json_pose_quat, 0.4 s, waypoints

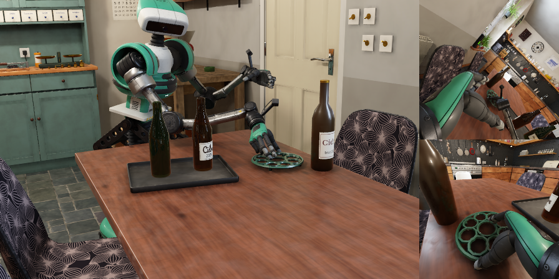R 708 -325 776, 60 -17 -78, -3 -98 19, 96, tips 15 -13 122, 24 104 125, 6 106 125, -10 40 66, -21 39 60. L 541 52 997, -3 -99 -13, -100 4 -3, 96, tips 15 12 123, 21 -106 124, 4 -106 125, -13 -107 122, -28 -104 102. Camera 1049 -1852 1238, -35 90 -25, 93 36 -3
{"right": {"position": [0.708, -0.325, 0.776], "rotation": [0.094, 0.944, 0.016, 0.314], "gripper": 0.096, "thumb": [0.015, -0.013, 0.122], "index": [0.024, 0.104, 0.125], "middle": [0.006, 0.106, 0.125], "ring": [-0.010, 0.040, 0.066], "little": [-0.021, 0.039, 0.060]}, "left": {"position": [0.541, 0.052, 0.997], "rotation": [0.467, 0.515, -0.548, 0.466], "gripper": 0.096, "thumb": [0.015, 0.012, 0.123], "index": [0.021, -0.106, 0.124], "middle": [0.004, -0.106, 0.125], "ring": [-0.013, -0.107, 0.122], "little": [-0.028, -0.104, 0.102]}}

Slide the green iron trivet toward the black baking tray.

{"right": {"position": [0.708, -0.326, 0.771], "rotation": [0.085, 0.946, 0.012, 0.313], "gripper": 0.088, "thumb": [0.016, -0.008, 0.123], "index": [0.024, 0.106, 0.124], "middle": [0.003, 0.097, 0.127], "little": [-0.021, 0.040, 0.059]}, "left": {"position": [0.541, 0.051, 0.996]}}
